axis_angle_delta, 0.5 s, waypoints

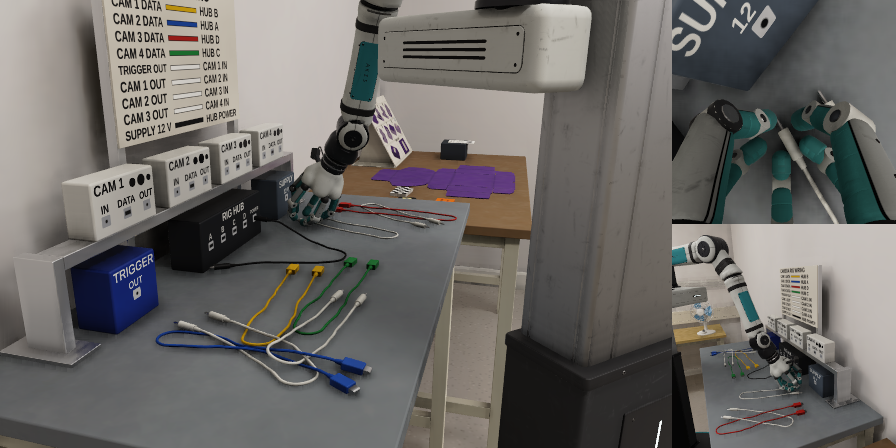R 713 71 20, 47 27 -84, -73 -41 -54, 29, tips 0 -24 147, 23 -7 147, 15 16 144, -15 16 145, -23 -8 146. Base. Camera -509 633 401, 85 -45 -29, -47 -88 0

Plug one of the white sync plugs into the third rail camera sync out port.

position: -0.7 -0.2 -0.9; rotation: 0.57 -0.52 -0.64 0.3; gripper: 1.4; thumb: 0.0 0.9 0.0; index: -0.8 0.3 0.0; middle: -0.5 -0.3 0.2; ring: 0.6 -0.4 0.2; little: 0.9 0.3 0.0
base: 0.0 0.0 0.0
